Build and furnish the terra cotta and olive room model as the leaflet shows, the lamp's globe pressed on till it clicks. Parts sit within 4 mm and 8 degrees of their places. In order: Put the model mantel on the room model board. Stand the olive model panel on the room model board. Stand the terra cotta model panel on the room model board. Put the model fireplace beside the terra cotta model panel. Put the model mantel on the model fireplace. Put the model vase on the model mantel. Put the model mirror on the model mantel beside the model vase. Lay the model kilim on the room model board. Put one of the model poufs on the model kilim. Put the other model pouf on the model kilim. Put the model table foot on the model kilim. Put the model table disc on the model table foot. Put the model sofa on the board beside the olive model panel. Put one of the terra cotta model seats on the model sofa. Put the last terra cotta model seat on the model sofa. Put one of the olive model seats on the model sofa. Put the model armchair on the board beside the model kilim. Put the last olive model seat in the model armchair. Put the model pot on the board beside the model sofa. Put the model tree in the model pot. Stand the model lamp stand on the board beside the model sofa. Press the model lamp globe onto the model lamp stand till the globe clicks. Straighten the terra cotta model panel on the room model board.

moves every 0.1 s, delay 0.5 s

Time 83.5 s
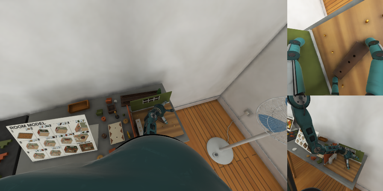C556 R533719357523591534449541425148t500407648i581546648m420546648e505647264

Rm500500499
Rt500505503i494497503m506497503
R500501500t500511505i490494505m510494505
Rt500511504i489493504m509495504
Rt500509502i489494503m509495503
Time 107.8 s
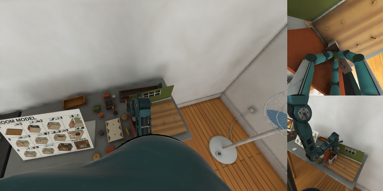C556 R490682332507600500572495431015t500485651i515509652m487507651e502648258

R499500501t500506497i491491494m505495497
R498500500i491490494m505495497
R498500499i491490494m505495497
Rt500505498i492492495m503496498
R499500498i492491495m503496498
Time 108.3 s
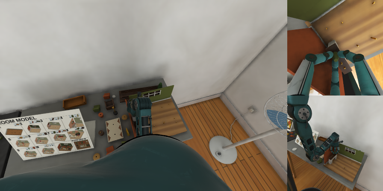C556 R491682332507600499572494431014t500485651i515508652m487507651e502648259

R500500498i492491495m503496498
R501500498i492491495m503496498
R502501499i492491495m504496498
R502502500t500507497i491490494m505495497
R501503500t500508496i489489493m506494496
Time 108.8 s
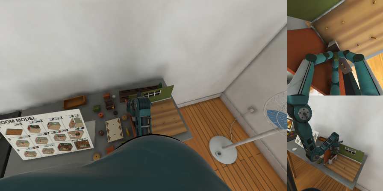C556 R490682332507600499572494430015t500485651i515508652m487508651e502648259

R501504500i489489492m507494496
Ri489489492m507494496
R501503499i489489493m506494497
Rt500507497i490489493m506494497
R501502499i490489493m506494497
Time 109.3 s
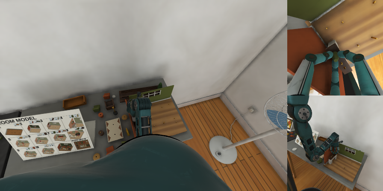C556 R490683332507600500572495431015t500485651i514508652m487508651e502648258

Ri490489493m506494497
Rt500504499i495494497m503497499
R502503499t500501500i499500500m501500500
Rt500499500i501500500m499500500
Rt500499500i501501500m499501500
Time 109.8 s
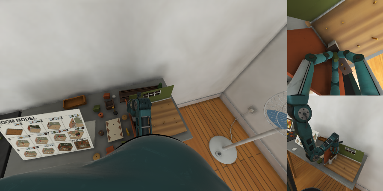C556 R490683332507600500572495431014t500485651i514508652m487507651e502648258

R501497500t500499499i502501500m498501500
R501489500t500498499i503501500m497502500
R501481500t500497499i503502500m497502500
R500475500i503502500m497502500
R499473500t500497501m497502501
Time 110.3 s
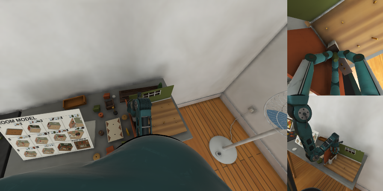C556 R491683332507600499572495431017t500482652i515509652m486508651e502648258

R499473501t500498501i502501500m497502501
R500479501t500498501
R500490501
R500498500m499501500
hold
